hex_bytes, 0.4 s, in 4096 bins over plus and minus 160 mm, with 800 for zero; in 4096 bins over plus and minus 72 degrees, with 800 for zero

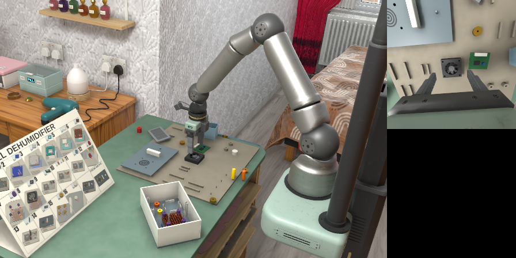R 48 849 1441, 0 100 0, 46 0 89, 76. Base. Camera 921, 2 47 88, 100 -5 0

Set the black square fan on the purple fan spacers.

7FE80297D80080180E4E4800800800
